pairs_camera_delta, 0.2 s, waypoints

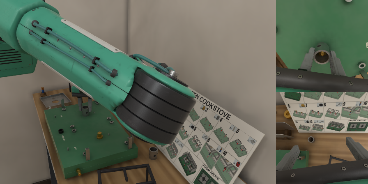R 67 69 898, 42 63 65, 59 36 -72, 110. L -257 81 1277, -3 90 43, -100 -6 6, 35. Base. Camera 717, 3 -91 -42

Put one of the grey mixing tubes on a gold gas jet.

R: position x=+0 y=+0 z=+0 | L: position x=+0 y=+0 z=+0 rotation rx=-0.4 ry=+0.1 rz=-0.2 grip=+15 | base forward=+1 left=+0 turn_left=+0.0
